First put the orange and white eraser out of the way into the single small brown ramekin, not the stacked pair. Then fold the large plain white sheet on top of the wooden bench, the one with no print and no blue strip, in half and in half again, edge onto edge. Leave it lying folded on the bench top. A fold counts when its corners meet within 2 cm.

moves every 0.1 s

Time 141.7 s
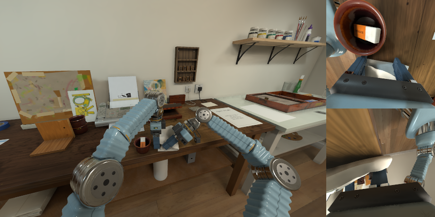C523 R502594349424561479527500404000e601594317 L492597361502600499495501600074e460567294

R499499499 L498499502
L498499502500499499504
L498499502500499499500
L499499502500498499504
L499499502
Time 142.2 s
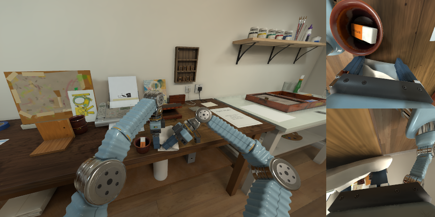C523 R502594349424561479527500404000e601594317 L492597363503600499492501600086e461569296

L499499502500498500504
L498499502
L498499501501499500504
L498499501501499500500
L498498501500498500500
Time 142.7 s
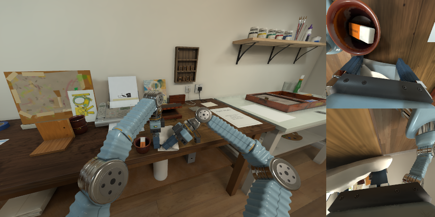C523 R501594349424561479527500404000e601594317 L491597364503600500490501599094e462571297

L499499501
hold
hold
hold
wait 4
R501492499501500499500 L499499498501500499500
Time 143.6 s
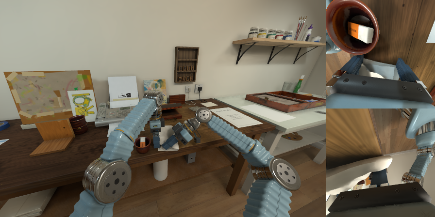C523 R502594349424561479527500404000e601594317 L491597365503600499488501599094e463573298

R503486499501500498507
R505480499501500497500 L499499498501500500500
R507478502501500496508
R509476504501500495500
R509478507502501494520
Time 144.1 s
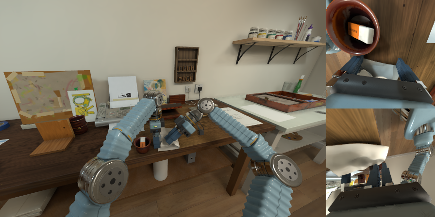C523 R505584350428566480527500404019e598587316 L491597365503600500488500599094e461571297

R510484512502504494500
R510491516501507494527
R510496519501508494500
R510498520501508493527
R511498521501509493500
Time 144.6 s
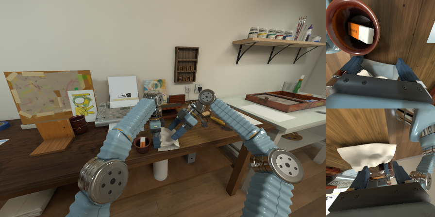C523 R511581360434574489516499401073e594580315 L491597365503600500488500599094e461571297

R511498521501509494527
R511498521502509494500
R510498520502508494500
R506498512501505496500
hold
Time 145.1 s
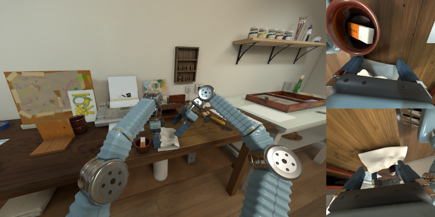C523 R515581368440580498504500400094e590576314 L491597365503600500488500599094e461571297

R500498500
hold
hold
R499508498500501500500
R499517497
R500521497500502500500e513511499
